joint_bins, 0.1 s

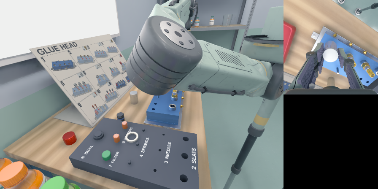R joints -49 104 56 137 -125 -101 54, 467 -108 67, 0 0 -100, -50 86 0, 32. Torso joints 587. Base. Camera 428 457 277, 31 -82 -48, -94 -32 -6

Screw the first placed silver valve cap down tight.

129 127 128 128 128 127 173 49 128 128 128 128
